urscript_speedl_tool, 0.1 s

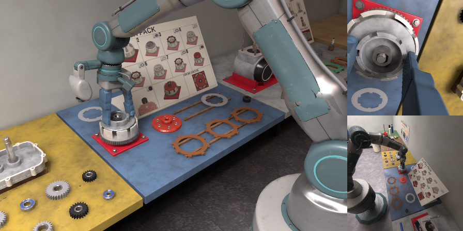R -189 497 784, -11 99 -10, -75 -15 -64, 67. Base. Camera 584, 1 52 85, 100 -1 0

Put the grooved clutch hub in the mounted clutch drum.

speedl(in_tool([0.001, 0.003, 0.008, 0.00, 0.00, 0.00]), a=5)
rq_move(93)
set_base([0.000, 0.000, 0.00])
